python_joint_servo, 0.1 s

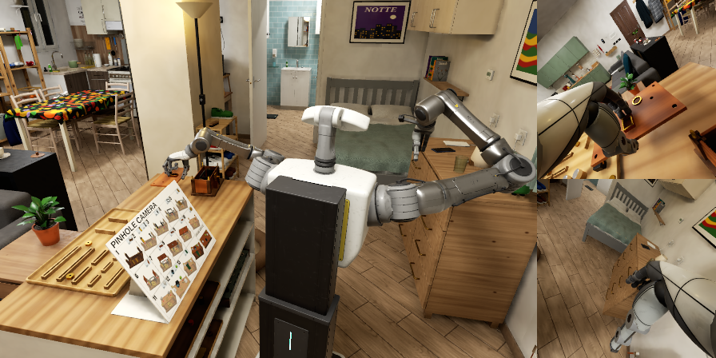R joints 76 71 -30 111 -102 102 -129, 546 -238 327, 0 0 -100, 100 0 0, 104, tips 9 -10 133, 25 112 135, 7 113 135, -11 113 131. L joints 69 27 92 108 -69 -64 -12, 229 768 154, -7 21 -98, 30 -93 -22, 49, tips 13 -16 134, 25 -81 136, 7 -81 135, -11 -47 60. Torso joints 696. Base. Camera -877 -262 808, 81 40 -42, 44 -90 0
right.servo_j([1.321, 1.233, -0.531, 1.938, -1.787, 1.785, -2.247])
right.gripper.move(0.104)
right.move_thumb(0.009, -0.010, 0.133)
right.move_index(0.025, 0.112, 0.135)
right.move_middle(0.007, 0.113, 0.135)
right.move_ring(-0.011, 0.113, 0.131)
left.servo_j([1.202, 0.467, 1.606, 1.894, -1.210, -1.123, -0.206])
left.gripper.move(0.049)
left.move_thumb(0.013, -0.016, 0.134)
left.move_index(0.025, -0.081, 0.136)
left.move_middle(0.007, -0.081, 0.135)
left.move_ring(-0.011, -0.047, 0.060)
torso.move(0.696)
base.move(0.000, 0.000, 0.000)

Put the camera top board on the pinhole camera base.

right.servo_j([1.320, 1.234, -0.530, 1.939, -1.786, 1.784, -2.246])
left.servo_j([1.226, 0.364, 1.572, 1.838, -1.325, -1.096, -0.022])
left.gripper.move(0.034)
left.move_thumb(0.012, -0.036, 0.131)
left.move_index(0.025, -0.073, 0.134)
left.move_middle(0.006, -0.072, 0.133)
left.move_ring(-0.011, -0.046, 0.060)
